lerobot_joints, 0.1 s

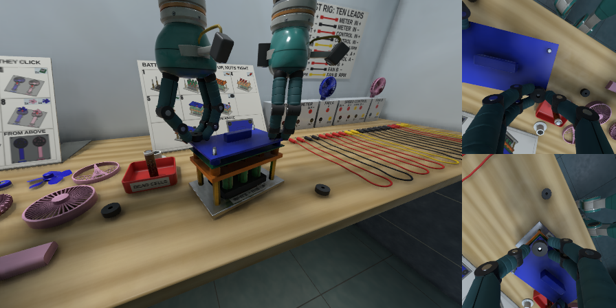R joints 101 58 -72 107 -86 89 85, 469 -127 124, 0 0 -100, -97 25 0, 27, tips 0 -23 146, 12 22 147, -12 22 147. L joints 102 40 -68 99 -91 94 -152, 463 26 122, 0 1 -100, -62 78 0, 14, tips 0 17 145, 12 -15 146, -12 -14 146. Torso joints 433. Head -6 25. Camera 195 -9 202, 90 -9 -42, -10 -99 0
{"right_j1.pos": 101.4, "right_j2.pos": 58.2, "right_j3.pos": -72.3, "right_j4.pos": 107.0, "right_j5.pos": -86.1, "right_j6.pos": 88.6, "right_j7.pos": 85.4, "right_grip.pos": 21, "right_thumb_x.pos": 0.0, "right_thumb_y.pos": -22.6, "right_thumb_z.pos": 145.6, "right_index_x.pos": 11.5, "right_index_y.pos": 21.6, "right_index_z.pos": 146.8, "right_middle_x.pos": -11.5, "right_middle_y.pos": 21.6, "right_middle_z.pos": 146.5, "left_j1.pos": 101.6, "left_j2.pos": 40.5, "left_j3.pos": -67.7, "left_j4.pos": 98.8, "left_j5.pos": -90.8, "left_j6.pos": 94.5, "left_j7.pos": -151.8, "left_grip.pos": 11, "left_thumb_x.pos": 0.0, "left_thumb_y.pos": 16.8, "left_thumb_z.pos": 145.1, "left_index_x.pos": 11.5, "left_index_y.pos": -14.6, "left_index_z.pos": 146.1, "left_middle_x.pos": -11.5, "left_middle_y.pos": -13.6, "left_middle_z.pos": 145.9, "t1.pos": 433.3, "pan.pos": -5.9, "tilt.pos": 25.0}

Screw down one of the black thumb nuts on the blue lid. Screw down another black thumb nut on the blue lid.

{"right_j1.pos": 100.6, "right_j2.pos": 57.9, "right_j3.pos": -71.2, "right_j4.pos": 106.9, "right_j5.pos": -86.6, "right_j6.pos": 89.4, "right_j7.pos": 55.4, "right_grip.pos": 14, "right_thumb_x.pos": 0.0, "right_thumb_y.pos": -17.6, "right_thumb_z.pos": 145.6, "right_index_x.pos": 11.5, "right_index_y.pos": 16.6, "right_index_z.pos": 146.8, "right_middle_x.pos": -11.5, "right_middle_y.pos": 16.8, "right_middle_z.pos": 146.9, "left_j1.pos": 101.6, "left_j2.pos": 40.5, "left_j3.pos": -67.7, "left_j4.pos": 98.7, "left_j5.pos": -90.8, "left_j6.pos": 94.5, "left_j7.pos": -151.9, "left_grip.pos": 0, "left_thumb_x.pos": 0.0, "left_thumb_y.pos": -0.2, "left_thumb_z.pos": 137.7, "left_index_x.pos": 11.5, "left_index_y.pos": -3.8, "left_index_z.pos": 142.1, "left_middle_x.pos": -11.5, "left_middle_y.pos": -2.2, "left_middle_z.pos": 141.1, "t1.pos": 433.2, "pan.pos": -5.9, "tilt.pos": 25.0}
